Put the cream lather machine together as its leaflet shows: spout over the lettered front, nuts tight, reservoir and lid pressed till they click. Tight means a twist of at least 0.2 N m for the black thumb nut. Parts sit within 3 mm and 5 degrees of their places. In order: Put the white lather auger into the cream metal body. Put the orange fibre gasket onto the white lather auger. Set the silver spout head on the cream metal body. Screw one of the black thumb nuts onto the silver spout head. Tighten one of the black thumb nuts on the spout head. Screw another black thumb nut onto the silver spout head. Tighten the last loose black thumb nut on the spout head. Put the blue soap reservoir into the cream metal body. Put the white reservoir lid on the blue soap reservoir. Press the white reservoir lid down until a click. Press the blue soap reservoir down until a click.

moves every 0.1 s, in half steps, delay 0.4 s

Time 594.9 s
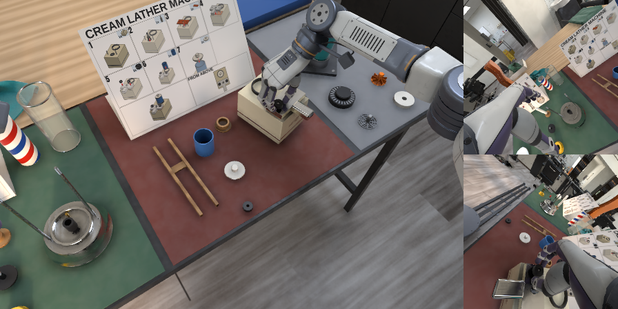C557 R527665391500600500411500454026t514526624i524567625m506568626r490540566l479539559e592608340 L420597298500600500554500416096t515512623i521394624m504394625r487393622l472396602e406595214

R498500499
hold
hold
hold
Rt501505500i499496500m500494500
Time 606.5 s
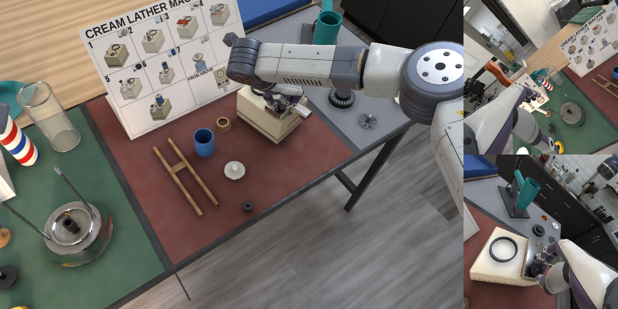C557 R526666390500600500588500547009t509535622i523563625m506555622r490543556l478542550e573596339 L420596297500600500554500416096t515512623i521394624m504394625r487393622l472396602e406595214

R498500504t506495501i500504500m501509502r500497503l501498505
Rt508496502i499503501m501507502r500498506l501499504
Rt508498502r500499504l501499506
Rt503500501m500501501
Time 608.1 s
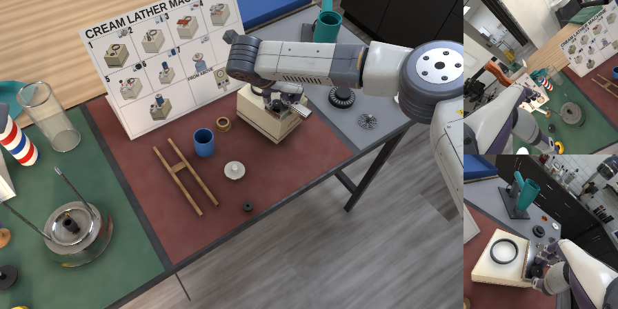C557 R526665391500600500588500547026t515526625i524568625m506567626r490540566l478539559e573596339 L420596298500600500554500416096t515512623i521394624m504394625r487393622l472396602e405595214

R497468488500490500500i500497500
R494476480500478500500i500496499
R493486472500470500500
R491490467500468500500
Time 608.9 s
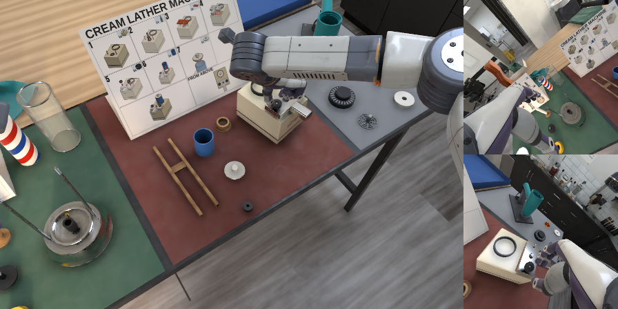C557 R525657387500600501580500559025t515526625i524567626m506567626r490540566l478539559e578590339 L420597298500600500554500416096t515512623i521394624m504394625r487393622l472396602e405595214

R497496488500488500500
R497498492499494502500
hold
hold
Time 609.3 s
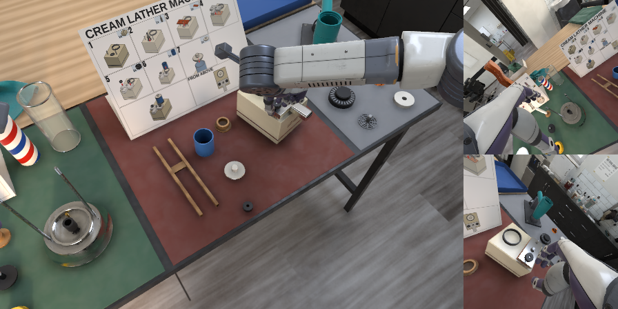C557 R524655380500600500564500577025t515527625i524567625m506567626r490540566l478539559e584587338 L420596298500600500554500416096t515512623i521394624m504394625r487393622l472396602e405595214

R499504493500494500500t500495500i500506500m500505500
R495508482500484500500t500494500i500507500m500506500
R490510471500476500500
R487514463500470500500i500502500
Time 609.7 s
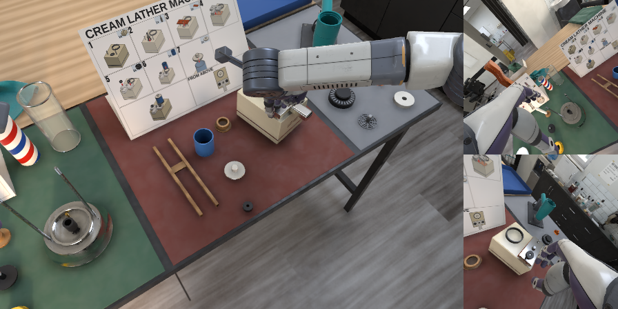C557 R523655379500600500561500580025t515526625i524567625m506567626r490540566l478539559e586586338 L420596298500600500554500416096t515512623i521394624m504394625r487393622l472396602e405595214

R487514458500466500500m500501500e514496498
R485514457500466500500
R485514457500466500500
R485516457498466499500
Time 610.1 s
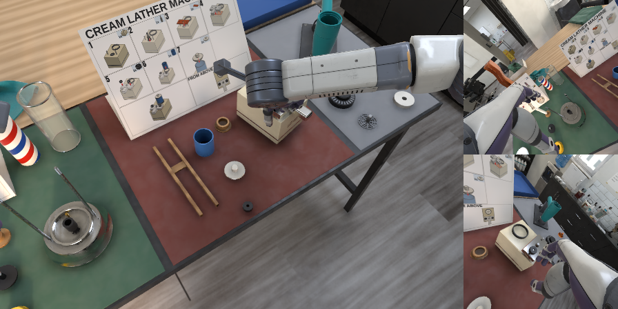C557 R522657374500600500549500587037t515521625i524573625m506573626r490540566l478539559e588586338 L420596298500600500554500416096t515512623i521394624m504394625r487393622l472396602e405595214

R485516457500466500500
R483516456500466500500
R483518456500466500500e505500498
R485518457500468500500
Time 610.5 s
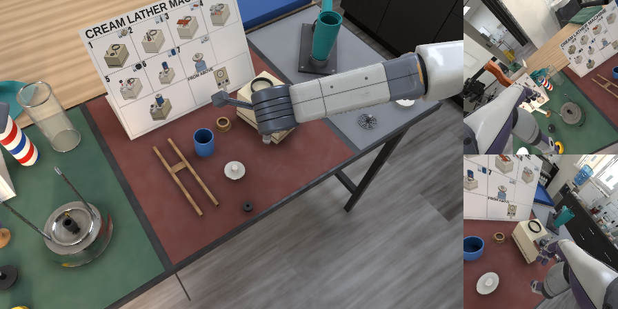C557 R519660365500600500525500597038t515521625i524573625m506573626r490540566l478539559e591586338 L420596298500600500554500416096t515512623i521394624m504394625r487393622l472396602e405595214

R484516459500468500500
R485518462497466501500
R486524464497466501500
R485530466500466500500
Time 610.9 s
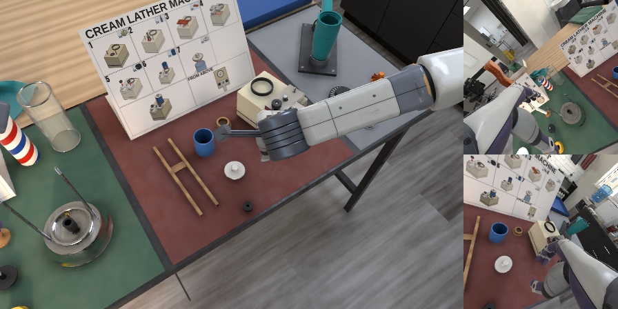C557 R516663356500600500503500600038t515521625i524573625m506573626r490540566l478539559e593587338 L420597298500600500554500416096t515512623i521394624m504394625r487393622l472396602e405595214

R485530466500466500500e499510502
R486530464499466502500
R486530464499468502500
R487532467500468500500
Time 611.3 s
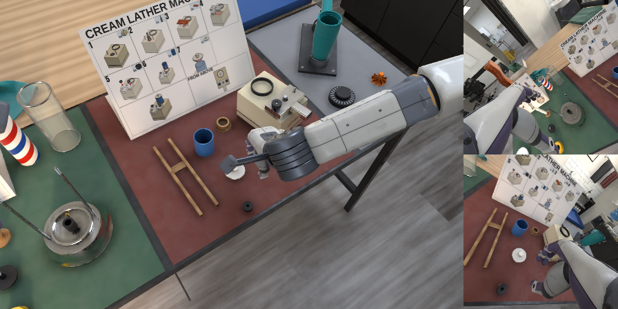C557 R512668347500600500475500597038t515521625i524573625m506573626r490540566l478539559e594589338 L420596298500600500554500416096t515512623i521394624m504394625r487393622l472396602e406595214

R489538472500468500500
R492544479500472500500e496518503
R495546487500478500500
R496544494499484502500
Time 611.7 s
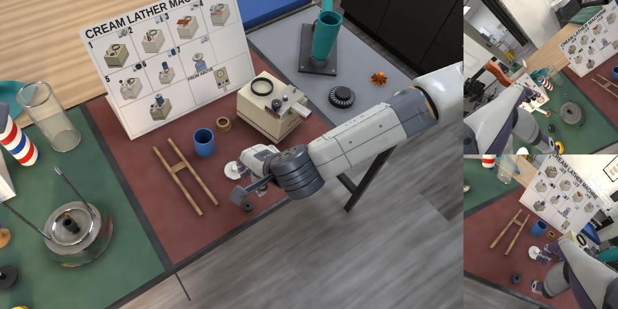C557 R509675339500600500451500587038t515521625i524573625m506573626r490540566l478539559e594592338 L420596298500600500554500416096t515512623i521394624m504394625r487393622l472396602e406595214

R499536497499490502500
R503526499500494500500
R502514501e506516501
hold
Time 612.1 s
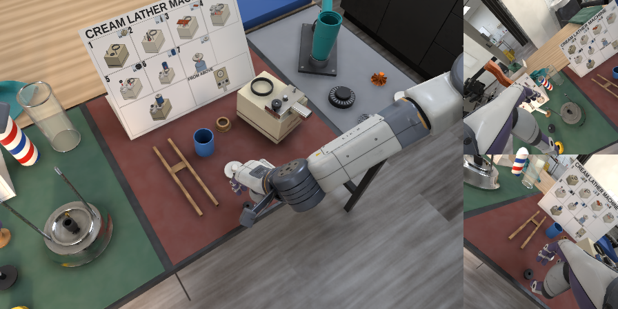C557 R507684335501600500435500576038t515521625i524573625m506573626r490540566l478539559e593596339 L420597298500600500554500416096t515512623i521394624m504394625r487393622l472396602e406596215

hold
hold
R500502500
R500506500
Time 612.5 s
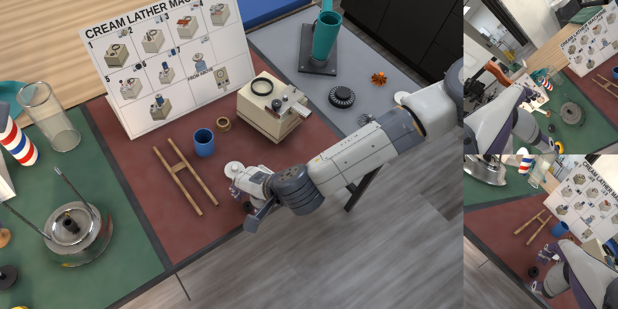C557 R507689335501600500432501573038t515521625i524573625m506573626r490540566l478539559e594601339 L420596298500600500554500416096t515512623i521394624m504394625r487393622l472396602e406595215

R500512500
R500516500
R500518500
R498516499
R498512499
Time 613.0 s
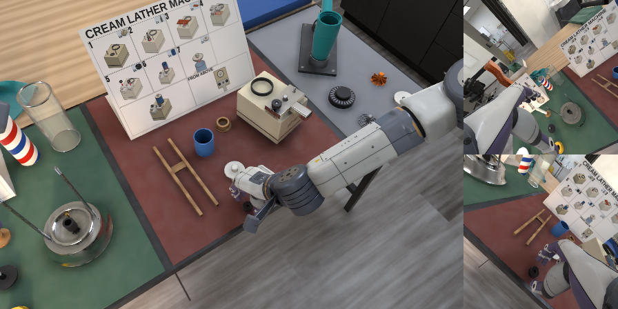C557 R507690335500600500432500574038t515521625i524573625m506573626r490540566l478539559e594601339 L420596298500600500554500416096t515512623i521394624m504394625r487393622l472396602e406595214

R500506500
hold
hold
Rt500506500i500495500m500494500
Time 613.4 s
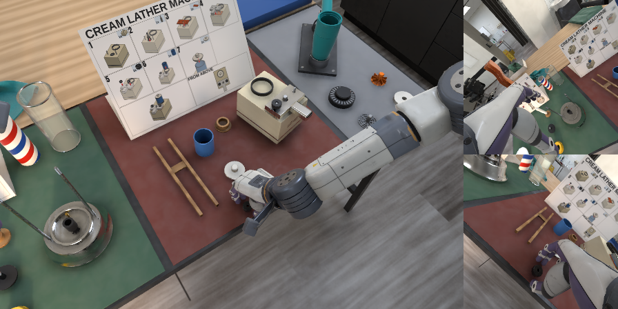C557 R507693335500600500432501574038t515521625i524573625m506573626r490540566l478539559e593604340 L420596298500600500554500416096t515512623i521394624m504394625r487393622l472396602e406595214

hold
Rt500506500i500495500m500494500
Rt500505500i500494500m500494500
Rt500505500i500495500m500494500
Rt500505500i500494500m500494500
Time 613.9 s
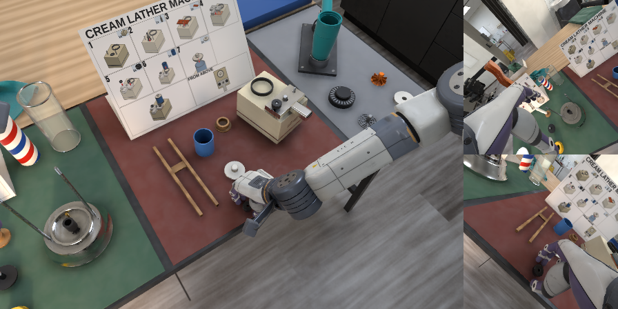C557 R507694335500600500432500574036t515522625i524572626m506572626r490540566l478539559e593605340 L420596298500600500554500416096t515512623i521394624m504394625r487393622l472396602e406595214

Rt500500499i500494500m500499500
Rt500502499i500499500m500498499
Rt501510498i499497499m500495498r500500499
Rt502517496i499495498m500493497r500500497l501500498
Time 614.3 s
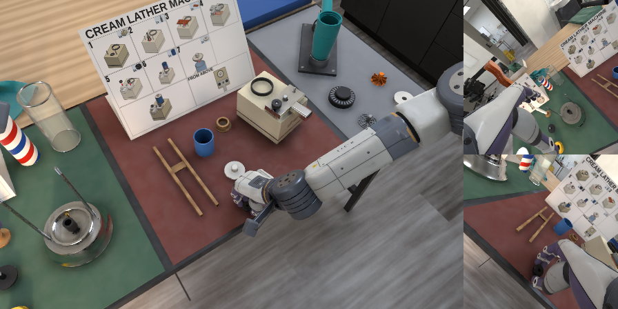C557 R507694335500600500432500574020t515529625i524564626m506564626r490540566l478539559e593605340 L420596298500600500554500416096t515512623i521394624m504394625r487393622l472396602e406595214

Rt501515496
Ri499493498m500493497r500500497l501500497
Rr500500497
Rm500492497l500500498
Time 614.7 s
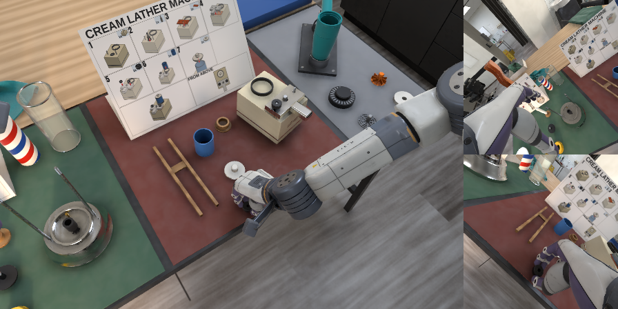C557 R507694335500600500432500574018t515530625i524563626m506562626r490540565l478539559e593605340 L420596298500600500554500416096t515512623i521394624m504394625r487393622l472396602e406595214

Rt501514496i498492497r500500497l500500498
R500498500m499492497l500500498
R500486500r500501497l500501498
R499468502t501515495l500501498
R502452505t501516495r500501498l500501498e514464498
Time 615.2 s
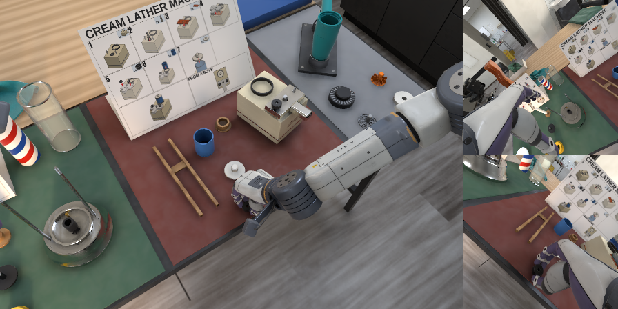C557 R507694335500600500432500574017t515531624i524563626m507562626r490540561l479540555e593605340 L420596298500600500554500416096t515512623i521394624m504394625r487393622l472396602e406595214

R508442511r500501498
R516442523500498500500l500501499
R520446536t501516495i499491497r500501499l500501499
R522452542500498500500
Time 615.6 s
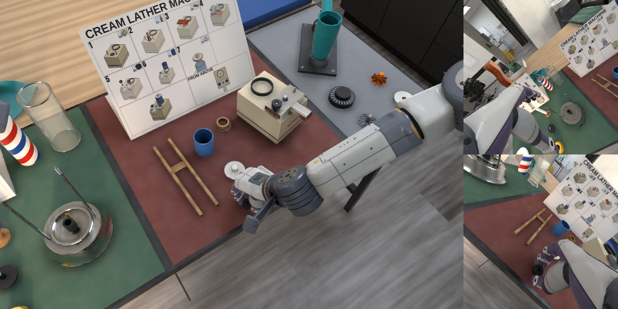C557 R507689335500600500432500574017t515531624i523563625m506561625r490541558l479541553e594603339 L420596298500600500554500416096t515512623i521394624m504394625r487393622l472396602e406595214

R523454544500498500500t501517495m500492497r499502499e547486485
R522454546
R523454549500498500500t501518495
R525454550t501518494
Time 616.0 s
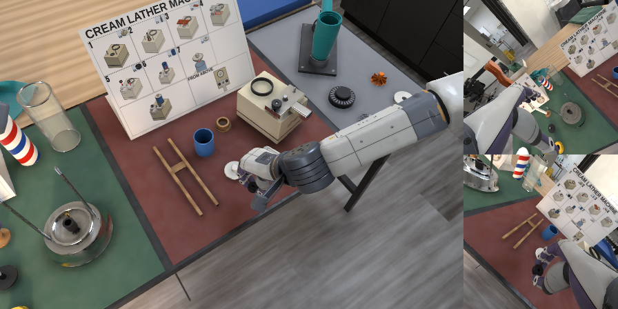C557 R511677341500600500432500573016t515531624i524563625m506561625r490542556l478542551e601594338 L420597298500600500554500416096t515512623i521394624m504394625r487393622l472396602e405595214

R527456550500498500500
R528462553500498500500
R526472557500498500500
R525482559500498500500
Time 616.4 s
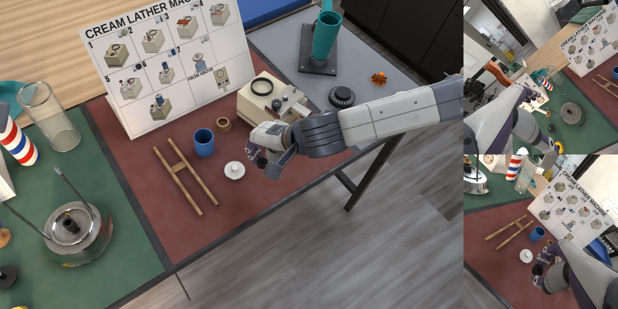C557 R516667351500600500431500572016t515531624i524563625m506562625r490543556l478542551e610591334 L420596298500600500554500416096t515512623i521394624m504394625r487393622l472396602e405595214

R524488560500498500500
R527492564500498500500e509496495
R526492566
R526490566502498501500
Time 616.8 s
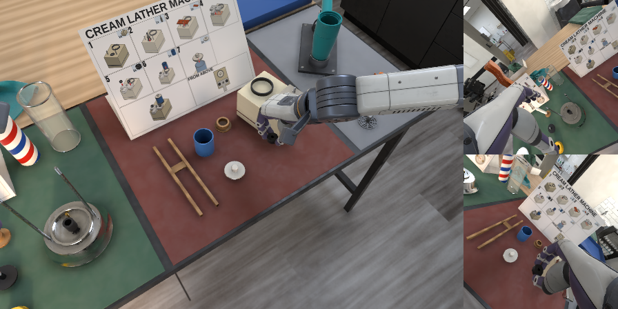C557 R521660363500600500429500571016t515531624i524563625m506562626r490543556l478542551e617589331 L420596298500600500554500416096t515512623i521394624m504394625r487393622l472396602e405595214

R529492565500496500500
R531492566
R530492567
R527494564503498499500
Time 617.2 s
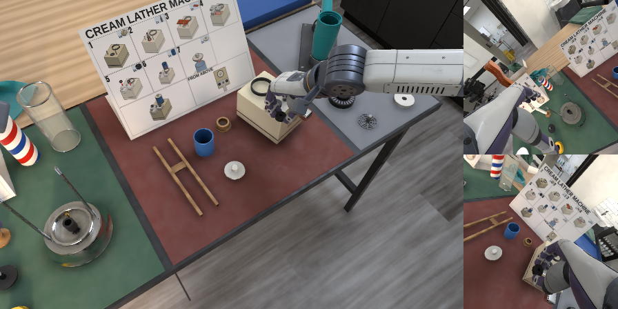C557 R527658377500600500428500570016t515531624i524563625m506562626r490543556l478542551e619588330 L420596298500600500554500416096t515512623i521394624m504394625r487393622l472396602e405595214

R524496560
R520506552500498500500e483506507
R514514540
R509518527
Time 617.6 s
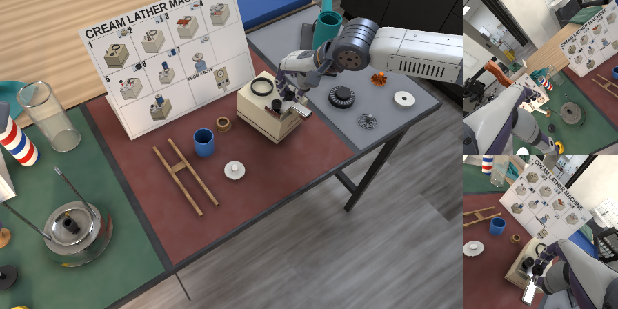C557 R533656392500600500427500569016t515531624i524563625m506562626r490543556l478542551e619590331 L420596298500600500554500416096t515512623i521394624m504394625r487393622l472396602e405595214

R505518518
R502510510
hold
hold
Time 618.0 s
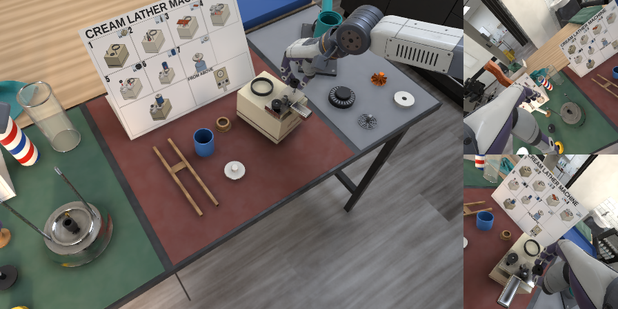C557 R537657401500600500426500567016t515531624i524563625m506562626r490543556l478542551e616592333 L420597298500600500554500416096t515512623i521394624m504394625r487393622l472396602e406596215

R501500498
hold
hold
R504502502
R507504503
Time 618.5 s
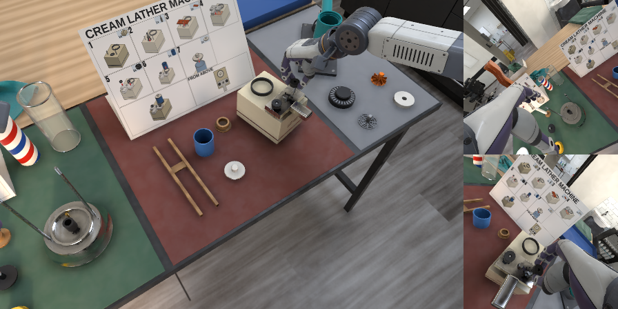C557 R538660404500600500426500567016t515531624i524563625m506562626r490543556l478542551e614594333 L420596298500600500554500416096t515512623i521394624m504394625r487393622l472396602e406596215

R506504501
R503504499
hold
hold
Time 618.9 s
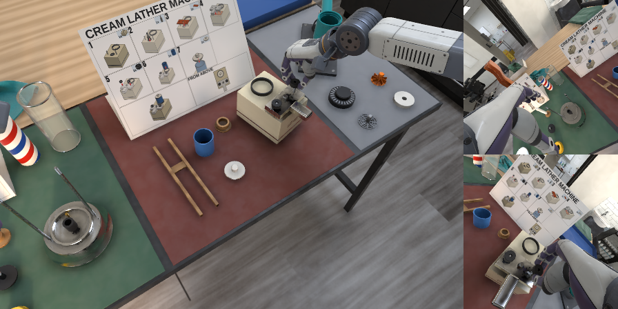C557 R538660404500600500426500567016t515531624i524563625m506562626r490543556l478542551e615594333 L420596298500600500554500416096t515512623i521394624m504394625r487393622l472396602e406596215

hold
hold
hold
R500502500
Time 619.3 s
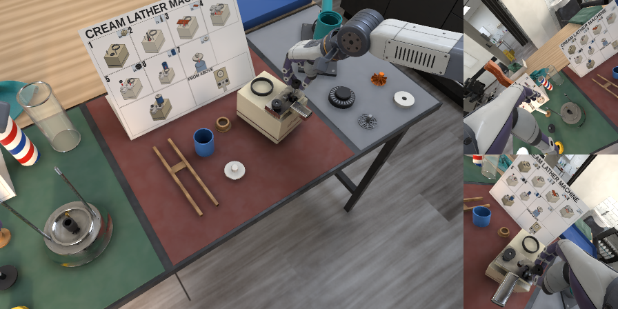C557 R539661404500600500426500568016t515531624i524563625m506562626r490543556l478542551e615594333 L420596298500600500554500416096t515512623i521394624m504394625r487393622l472396602e406596215

R500504500
R500506500
R500506500
R500506500
R500508500
R500508500t500517495i498490497m500491496
R502508501
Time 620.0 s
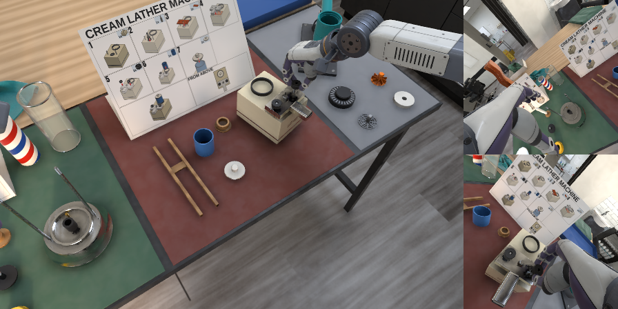C557 R539661404500600500426500568016t515531624i524563625m506562626r490543556l478542551e615595333 L420596298500600500554500416096t515512623i521394624m504394625r487393622l472396602e406596215

R501506498
R501506498
hold
R503504499
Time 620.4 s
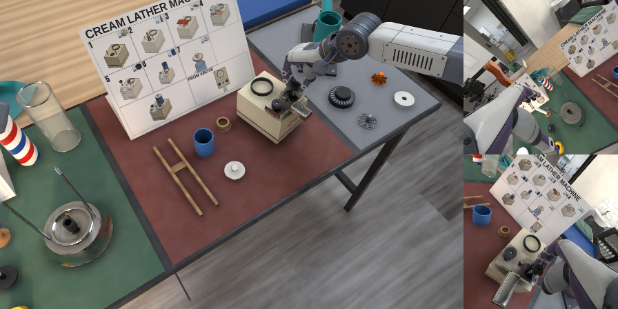C557 R539663404500600500426500568016t515531624i524563625m506562626r490543556l478542551e615595333 L420596298500600500554500416096t515512623i521394624m504394625r487393622l472396602e406596215

hold
hold
hold
R503504499500508500500
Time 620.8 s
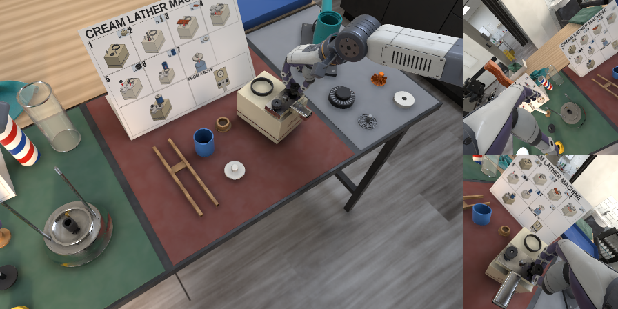C557 R539664404500600500426500567016t514532624i524563625m506562626r490543556l478542551e615596333 L420597298500600500554500416096t515512623i521394624m504394625r487393622l472396602e406596215

R503504499500518500500
R503504499498528499500
R501504498498534499500e497492501
R501504498498536499500
R501504498500534500500t503516495
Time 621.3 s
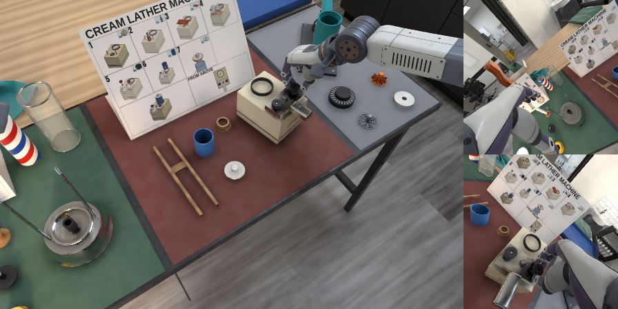C557 R539664404500600500429499570016t514532624i524563625m507562626r490543556l478542551e615595333 L420597298500600500554500416096t515512623i521394624m504394625r487393622l472396602e406596215

R504504497501534498500
R501504498501536498500
R501502498500538500500
R501502498500536500500e488508506
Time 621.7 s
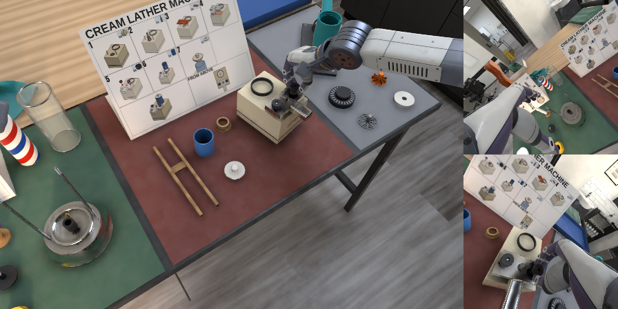C557 R538664404500600500448500585016t514532624i524563625m507562625r490543556l478542551e614593334 L420596298500600500554500416096t515512623i521394624m504394625r487393622l472396602e405595214

R501502498498536499500
R501502498498536499500
R499502497500536500500
R499502497500536500500
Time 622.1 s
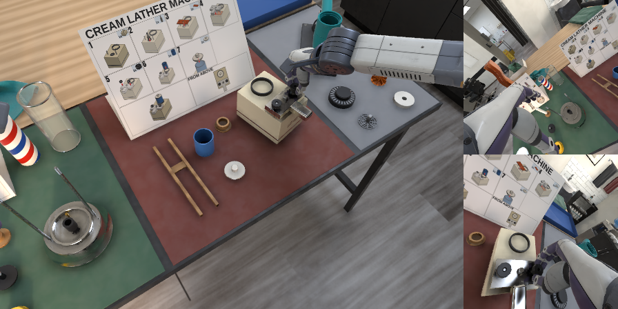C557 R538664404500600501472499596016t514532624i524563625m507562625r490543556l478542551e612592334 L420597298500600500554500416096t515512623i521394624m504394625r487393622l472396602e405595214

R499502497498536499500
R498502499498534499500
R498502499500534500500
R499502497500536500500e466494506
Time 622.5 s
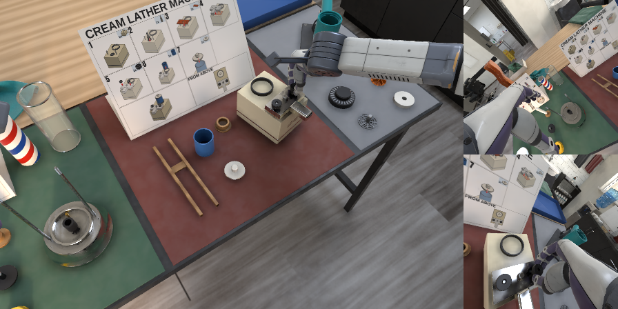C557 R538664404500600500495500600016t515532624i524563625m507562625r490543556l478542551e608593336 L420597298500600500554500416096t515512623i521394624m504394625r487393622l472396602e405595214

R498502499498536499500
R498502499498534499500
R498502499500534500500
R498502499501536498500
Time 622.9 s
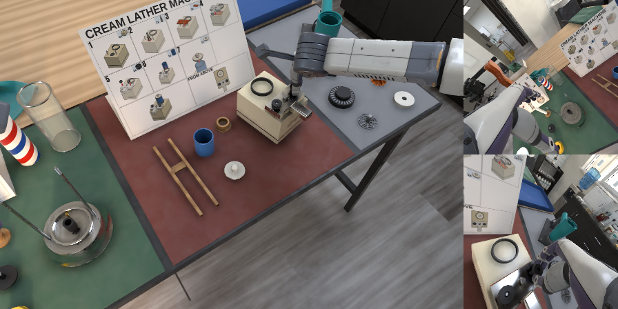C557 R538664404499600500521500598016t515532624i524563625m507562625r490543556l478542551e602593337 L420596298500600500554500416096t515512623i521394624m504394625r487393622l472396602e405595214

R498502499498536499500
R498502499498534499500
R498502499500534500500
R498502499500536500500e461502503
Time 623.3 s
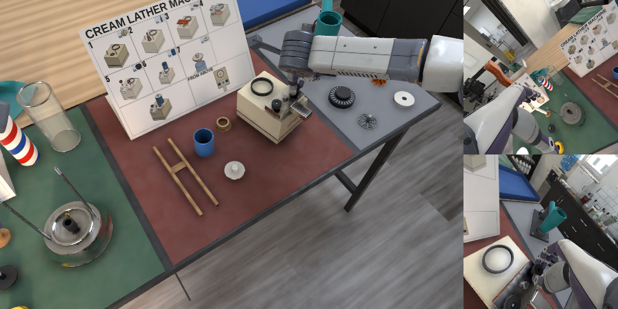C557 R538664404500600500549500587016t515531624i524563625m507562625r490543556l478542551e595592338 L420596298500600500554500416096t515512623i521394624m504394625r487393622l472396602e406596215

R498502499500536500500
R496502498500534500500
R496502498500534500500t503517495
R497502501498534499500
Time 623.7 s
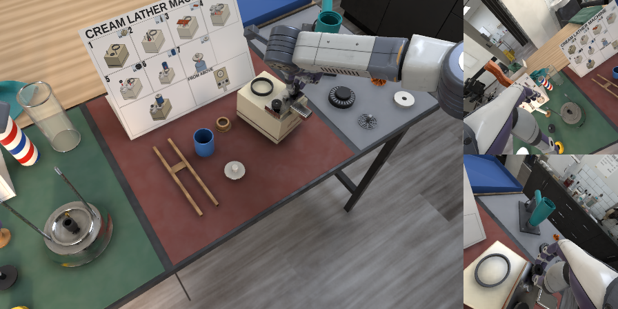C557 R538664404500600500571500571016t515532624i524563625m507562625r490543556l478542551e588594339 L420596298500600500554500416096t515512623i521394624m504394625r487393622l472396602e406596215

R497502501498534499500
R496502500500536500500
R496502500500536500500
R497502501500534500500e454508494
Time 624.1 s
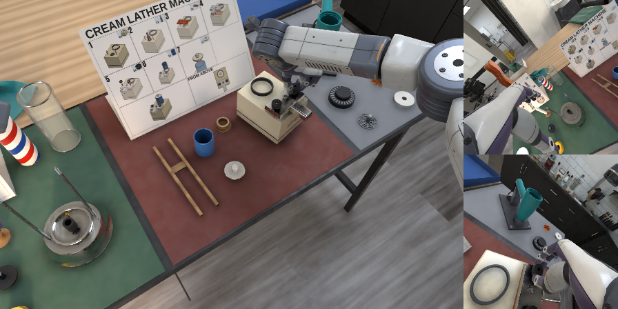C557 R538664404500600500587500550016t515532624i524563625m507562625r490543556l478542551e580595340 L420596298500600500554500416096t515512623i521394624m504394625r487393622l472396602e405595214

R497502501500528500500
R497502501500518500500
R497502501500510500500
hold
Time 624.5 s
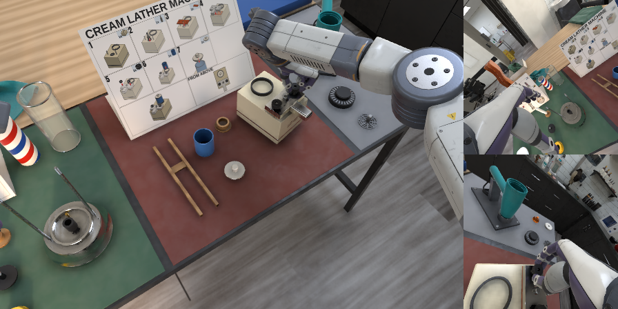C557 R538664404500600500597500525016t515532624i524563625m507562625r490543556l478542551e571599339 L420596298500600500554500416096t515512623i521394624m504394625r487393622l472396602e405595214

hold
hold
R497500501t501508498i499494499m499496499
Rt500499500i500499500m500499500
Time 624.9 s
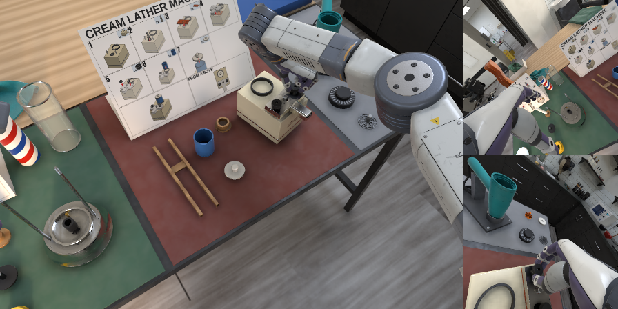C557 R538664404500600500599500513016t515532624i524563625m507562625r490543556l478542551e565600338 L420596298500600500554500416096t515512623i521394624m504394625r487393622l472396602e405595214

R497500501t500498500i500502500m500502500
R497498501499496502500t500496500i500504500m501504500
R499496502499488502500t500496500
R500494504500478500500i500502500m500502500
R503492504500470500500m500501499
R502492501500466500500i500499500
R502492501500464500500
R500496500502464501500m500501500r500499502l500499501e539476501
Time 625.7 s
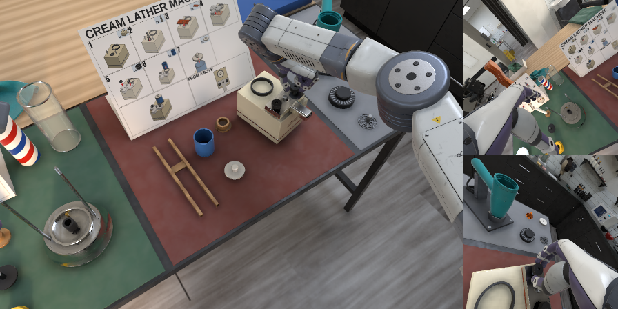C557 R537664404500600499599500517024t515528625i524568626m507566626r490543556l478542551e566600338 L420596298500600500554500416096t515512623i521394624m504394625r487393622l472396602e405595214

R500500500502464501500r500500503l500500503
R500500500500464500500r500499504l501498505
R502500501500464500500r501497504l500499503
R501500498500464500500r500498505l501498505
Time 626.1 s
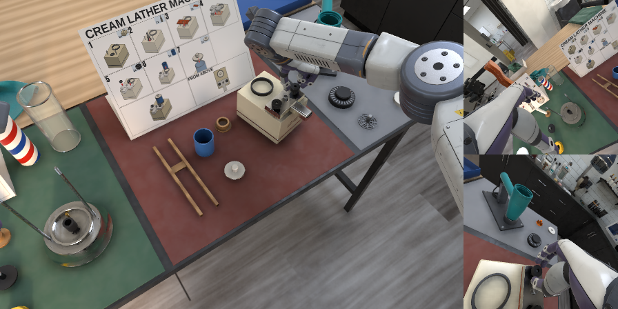C557 R538662404500600499591500540026t515526625i524567626m507567625r490543556l478542551e574596339 L420596298500600500554500416096t515512623i521394624m504394625r487393622l472396602e405595214

R501500498500462500500r500500504
R500500500500464500500r500501503l501499503
R500500500500464500500r500500502l500500502e536490495
R500500500499464502500
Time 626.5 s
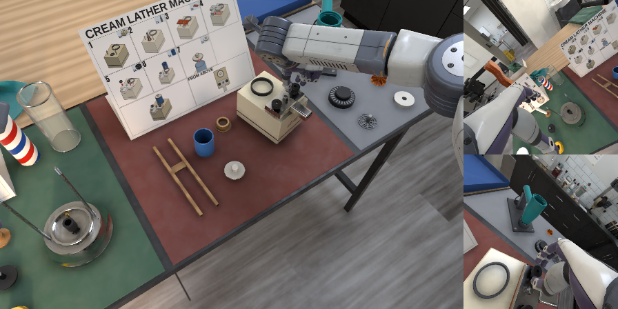C557 R538662404500600500577500564026t515526625i524567626m507568625r490541560l478540555e582592339 L420596298500600500554500416096t515512623i521394624m504394625r487393622l472396602e405595214

R502500501500464500500r500499501
R503500499500464500500
R502500501500464500500r500500501
R500500500499464502500
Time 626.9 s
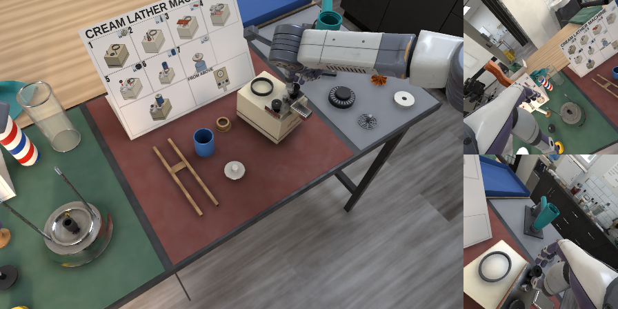C557 R538662404500600500556500583026t515526625i524567626m507568625r490541564l479539559e590591339 L420596298500600500554500416096t515512623i521394624m504394625r487393622l472396602e405595214

R500500500500462500500e532496493
R500500500500462500500
R500500500500464500500
R500500500499464502500
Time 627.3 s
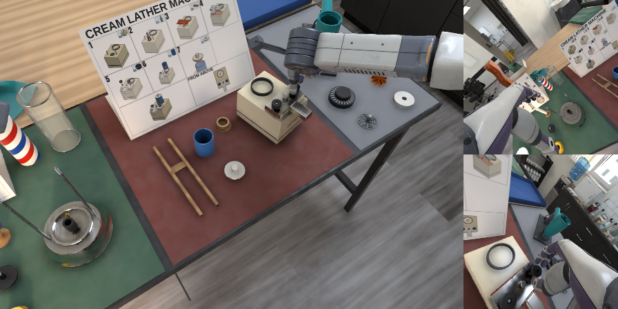C557 R538662404500600500535500594026t515526625i524567626m507568625r490540566l478539560e598591338 L420596298500600500554500416096t515512623i521394624m504394625r487393622l472396602e405595214

R500500500499464502500
R501500498502464501500
R503500499502464501500
R502500501500464500500
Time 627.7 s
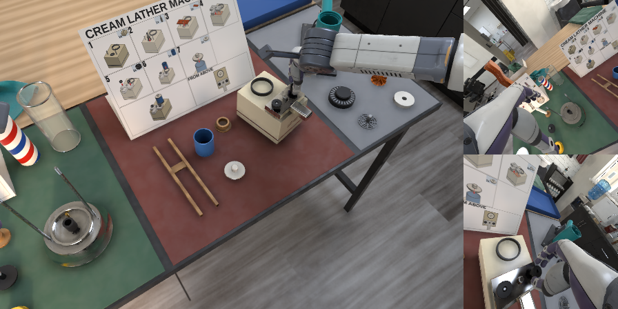C557 R538662404501600500504500600026t515526625i524567626m507568625r490540566l478539560e605591336 L420596298500600500554500416096t515512623i521394624m504394625r487393622l472396602e405595214

R500500500499464502500e513502495
R500502500499464502500
R500500500500464500500
R500500500500462500500
